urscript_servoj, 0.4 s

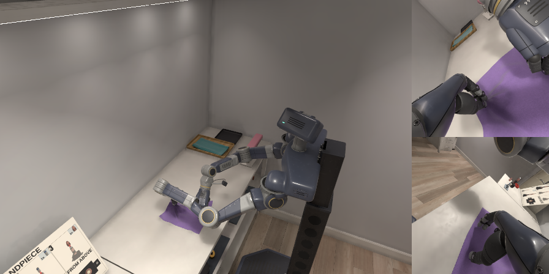R joints -1 65 -75 67 83 -62 -39, 438 166 25, 0 0 -100, -13 99 0, 61, tips 15 8 124, 24 85 126, 6 85 125, -10 41 66, -21 39 60. L joints 28 68 -57 42 87 -84 -77, 615 189 45, 1 0 -100, -13 99 0, 0, tips 15 -40 126, 24 -52 126, 7 -52 126, -10 -43 56, -22 -42 51. Torso joints 524. Base. Camera -29 1184 1179, 36 -78 -51, -90 -43 2
servoj([-0.0208, 1.1300, -1.3174, 1.1683, 1.4492, -1.0754, -0.6723]) # right
rq_move(92) # right
set_thumb([0.015, 0.008, 0.124]) # right
set_index([0.024, 0.085, 0.126]) # right
set_middle([0.006, 0.085, 0.125]) # right
set_ring([-0.010, 0.041, 0.066]) # right
set_little([-0.021, 0.039, 0.060]) # right
servoj([0.4833, 1.1931, -1.0006, 0.7346, 1.5248, -1.4655, -1.3378]) # left
rq_move(255) # left
set_thumb([0.015, -0.040, 0.126]) # left
set_index([0.024, -0.052, 0.126]) # left
set_middle([0.007, -0.052, 0.126]) # left
set_ring([-0.010, -0.043, 0.056]) # left
set_little([-0.022, -0.042, 0.051]) # left
set_torso([0.524])
set_base([0.000, 0.000, 0.0000])

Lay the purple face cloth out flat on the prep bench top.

servoj([-0.0195, 1.1113, -1.3231, 1.1696, 1.4383, -1.0639, -0.6755]) # right
rq_move(90) # right
set_ring([-0.010, 0.041, 0.067]) # right
set_little([-0.021, 0.039, 0.059]) # right
set_thumb([0.016, -0.056, 0.120]) # left
set_index([0.023, -0.045, 0.123]) # left
set_middle([0.006, -0.045, 0.122]) # left
set_little([-0.021, -0.042, 0.051]) # left
set_base([0.000, 0.000, 0.0004])
